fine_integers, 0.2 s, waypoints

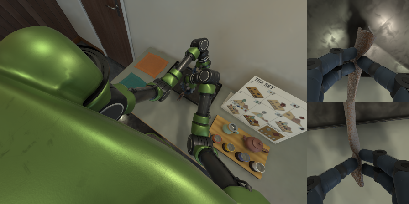R 522 90 167, 7 0 -100, -2 -100 0, 1, tips 0 -9 143, 12 10 145, -12 10 145. L 693 89 168, 7 -1 -100, -1 -100 0, 0, tips 0 8 142, 12 -8 144, -12 -10 144. Base. Head 37 65. Camera 83 38 807, 33 25 -91, 61 -80 0
52194,9013,16673,-31369,250,-1079,120,0,-858,14283,1152,972,14516,-1151,971,14462,69253,8857,16821,31347,-145,1109,0,0,758,14202,1152,-845,14414,-1151,-962,14443,0,0,0,6511,11399

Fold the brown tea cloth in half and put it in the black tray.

52138,8989,16714,-31355,235,-961,0,0,181,13799,1152,99,14162,-1152,256,14217,69266,8802,16834,31372,-150,947,0,0,-138,13788,1151,-172,14135,-1151,-243,14164,4360,-782,-16,6511,11399
